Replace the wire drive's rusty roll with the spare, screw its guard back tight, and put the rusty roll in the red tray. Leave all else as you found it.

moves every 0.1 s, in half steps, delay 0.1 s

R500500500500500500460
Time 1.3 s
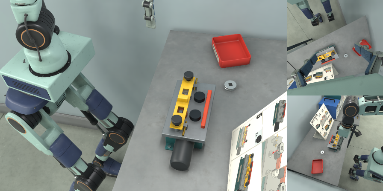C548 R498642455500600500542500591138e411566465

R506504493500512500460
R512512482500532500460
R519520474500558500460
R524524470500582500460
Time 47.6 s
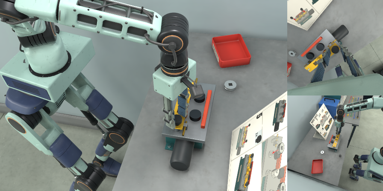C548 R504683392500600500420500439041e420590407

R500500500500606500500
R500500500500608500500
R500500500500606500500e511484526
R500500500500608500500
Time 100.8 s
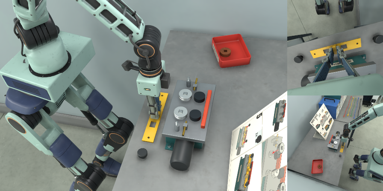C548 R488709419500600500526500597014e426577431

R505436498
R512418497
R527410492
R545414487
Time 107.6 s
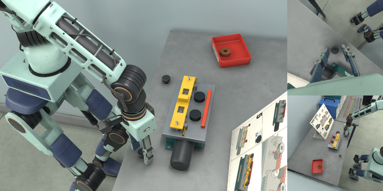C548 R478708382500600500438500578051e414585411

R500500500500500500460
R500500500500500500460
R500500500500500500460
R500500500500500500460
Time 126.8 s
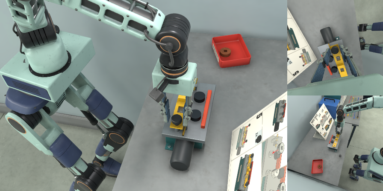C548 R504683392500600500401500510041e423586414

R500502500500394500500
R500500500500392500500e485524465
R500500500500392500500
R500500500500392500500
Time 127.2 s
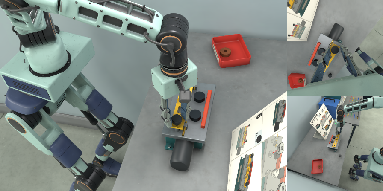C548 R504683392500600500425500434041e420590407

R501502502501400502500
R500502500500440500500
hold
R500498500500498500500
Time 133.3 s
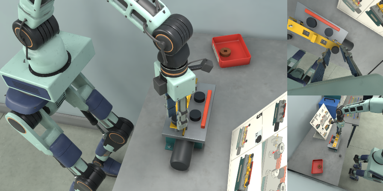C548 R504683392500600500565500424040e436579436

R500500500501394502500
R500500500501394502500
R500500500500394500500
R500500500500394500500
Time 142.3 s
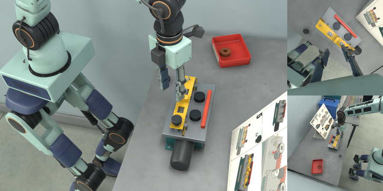C548 R502677414500600500579500438050e428572449

R494514557501398502500
R496514556501398502500
R494512557503398501500
R496514556502400499500
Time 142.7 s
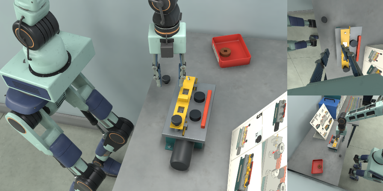C548 R501680427500600499599500511050e426571451

R496514556500396500500
R494512557500398500500
R494514557501398502500
R495514554501400502500
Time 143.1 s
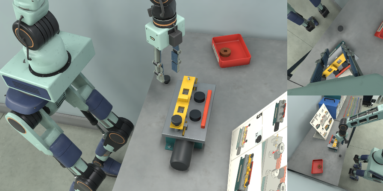C548 R500683439500600499562500578050e424570453

R496516556500398500500
R495518554502398499500
R495528548503398501500e510504487
R495538539501402502500e518508481
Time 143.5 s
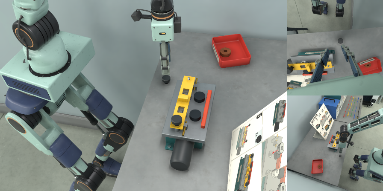C548 R499687451500600500488500599050e425570453

R499548527500414500500e523512479
R498552516500430500500
R499546507502460499500
R499534503502486499500
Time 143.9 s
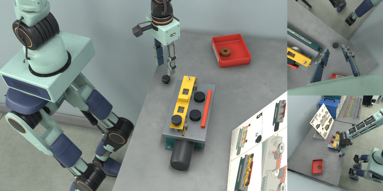C548 R498697457500600500434500575050e430573448

R500518500
hold
R500500500
hold
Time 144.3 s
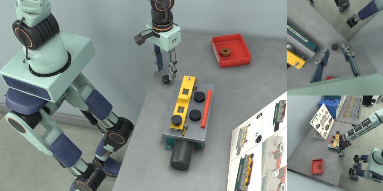C548 R498701457500600500432500573050e432574447

hold
R499512498
R499524498
R499528498
R497526499
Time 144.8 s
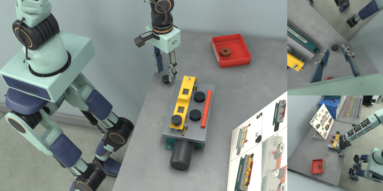C548 R498704456500600500432500573050e434575446

R498522501
R500516500
hold
R500502500
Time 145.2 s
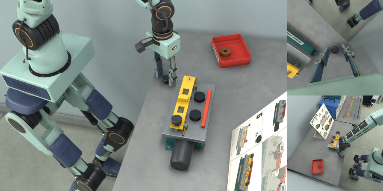C548 R498709456500600500432500573050e436576445

R500500500500498500460
R500500500500498500460
R500500500500500500460
R500500500500500500460
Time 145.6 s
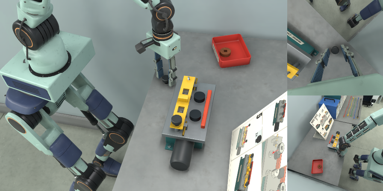C548 R498709456500600500431500573037e437576445

R500500500500500500470
hold
hold
hold
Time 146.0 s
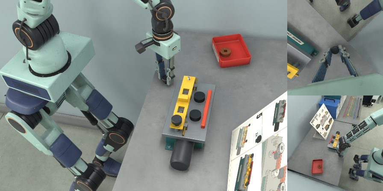C548 R498709456500600500432500573028e437576445

R500484500500498500500
R500466500500490500500
R503452497500466500500
R506448493500440500500
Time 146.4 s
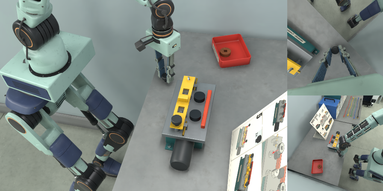C548 R498704456500600500427500568028e432574446

R509446490500418500500
R511450484498408501500
R517454479498406501500
R522456475501404502500
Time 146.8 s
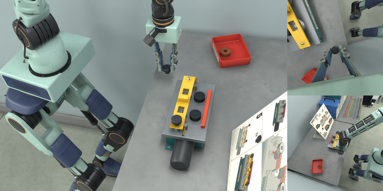C548 R500692454501600500401501511028e427573444

R524462470501404502500
R525466467500406500500
R529470466500404500500
R530474463500404500500
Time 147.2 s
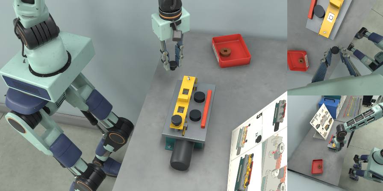C548 R505683447500600500418500442028e427575436

R531476460500402500500e511526445
R531478460499410498500e511528445
R532484462499430498500e514528457
R529492466500450500500
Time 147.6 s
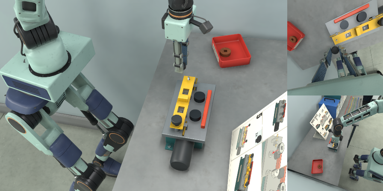C548 R512678438500600500475500403028e430581425

R517506479500476500500
R506516493
R500514500499498498500
hold
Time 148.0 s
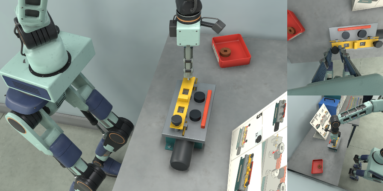C548 R515679434500600500491500400028e432584422

hold
hold
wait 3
R502504499
R502508499
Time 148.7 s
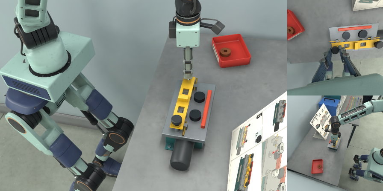C548 R515680434500600500492500400028e432584422

R502512499
R500512500
R500512500
R500512500
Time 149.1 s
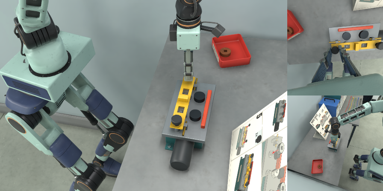C548 R516683434500600500492500400028e433585421

R500508500
hold
hold
R500508500500546500500
R500508500500592500500
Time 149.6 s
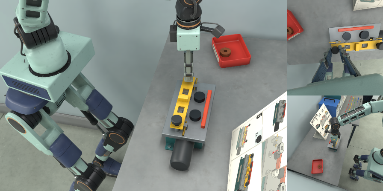C548 R516683434500600500487500401028e433584422

R500508500500606500500
R500508500500610500500
R500508500500610500500
R500508500500610500500
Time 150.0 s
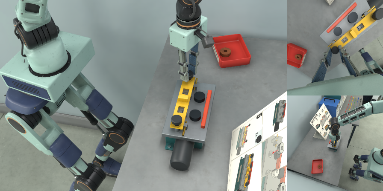C548 R516683434500600500420500440028e434581430

R500508500500610500500
R500508500500610500500
R500508500500610500500
R500508500500608500500
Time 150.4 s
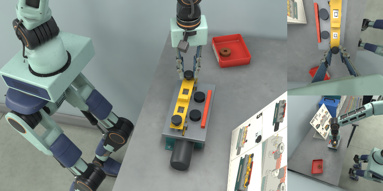C548 R516683434500600500402500518028e435578437

R500508500500608500500
R500508500500608500500
R500508500500608500500
R500508500499610498500
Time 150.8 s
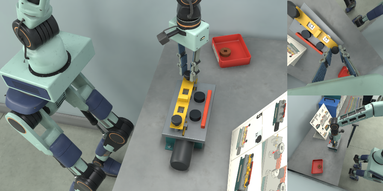C548 R515683434500600500446500584028e436577442

R500506500499610498500
R500506500500608500500
R502506499500610500500e505498511
R501506497500610500500
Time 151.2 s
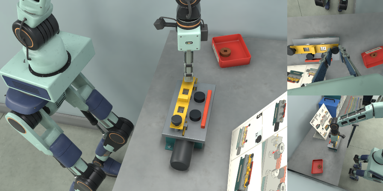C548 R515683434500600500524500597028e437576446

R501506497500610500500
R499506498500608500500
R499506498500610500500
R501506497500608500500
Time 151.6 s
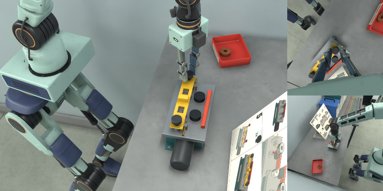C548 R515683435500600500588500548028e438576450

R499506498500608500500
R499506498500610500500
R499506498500608500500
R499506498500610500500
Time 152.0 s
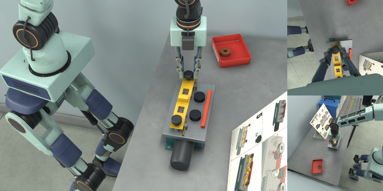C548 R516683435500600500595500468028e439576454

R499506498500608500500
R499506498500610500500
R499506498500610500500
R499506498500606500500
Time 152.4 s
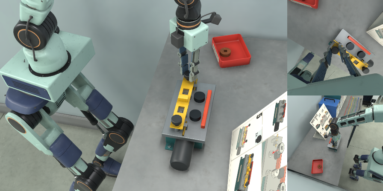C548 R516683435500600500541500409028e440576458

R499506498500576500500
R499506498500550500500
R499506498500540500500
R499506498500538500500
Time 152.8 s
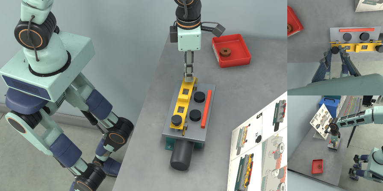C548 R516683435500600500490500400028e441576460

R499508498500536500500e515508539
R499506498500534500500e525514568
R499506498500522500500e518512551
hold
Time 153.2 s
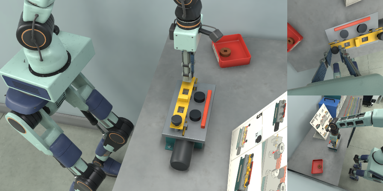C548 R516683435500600500466500406028e444578470

hold
hold
R499506498500500500514
R499506498500500500512
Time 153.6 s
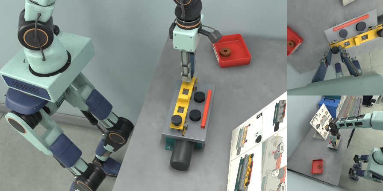C548 R516683435500600500464500407029e444578470

hold
hold
R500498500500480500500
R500500500500436500500
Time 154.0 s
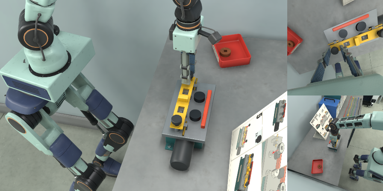C548 R516684434500600500470500405041e444578470

R500500500500404500500
R500500500500396500500
R500498500500394500500
R500498500500394500500
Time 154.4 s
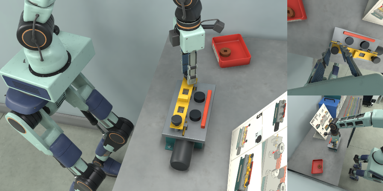C548 R516684434500600500544500410041e442577465

R500500500500392500500
R500500500500394500500
R500500500500392500500
R500500500500394500500
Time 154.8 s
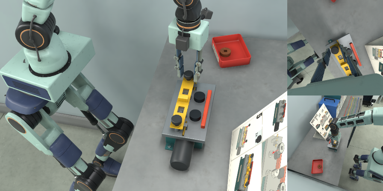C548 R516684434500600500596500472041e441576461

R500500500500394500500
R500500500498394501500
R500500500500394500500
R500500500501396502500
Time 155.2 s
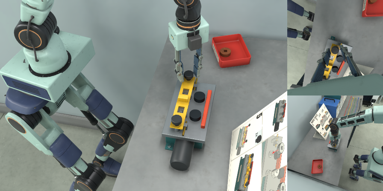C548 R516684434500600500586500551041e440576457

R500500500501394502500
R500500500500392500500
R500500500500392500500
R500500500500392500500
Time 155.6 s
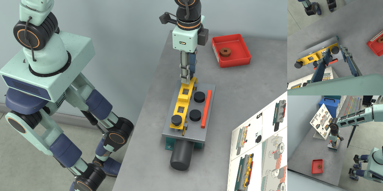C548 R516684434500600500520500598041e439576454

R500500500500396500500
R498500501500392500500
R498500501500394500500
R500500500500394500500
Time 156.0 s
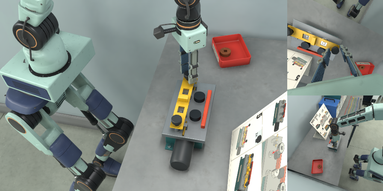C548 R515683435500600500443500582041e437576450

R500500500500394500500
R500500500500394500500
R500500500498392501500
R500500500500394500500
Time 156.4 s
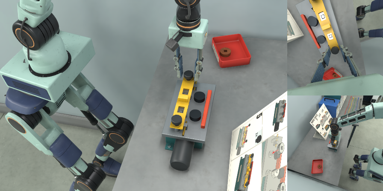C548 R515683434500600500401500514041e437576446

R500498500500394500500
R500498500500396500500
R501500502500396500500
R500502500500394500500
